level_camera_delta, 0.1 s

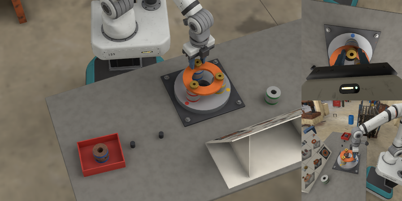R 140 1457 1158, 0 100 -1, 84 0 54, 39. Camera 1559, -2 83 56, 100 2 0

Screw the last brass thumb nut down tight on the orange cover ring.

R500499500500444500500
